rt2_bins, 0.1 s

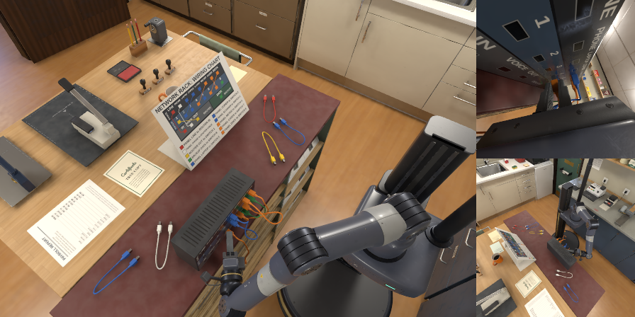R 340 -424 946, -79 -62 -1, -1 -1 100, 13. Base. Camera 673 -162 2005, -48 -33 -82, -57 82 0

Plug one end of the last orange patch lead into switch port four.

0 128 127 128 128 128 128 254 128 128 128
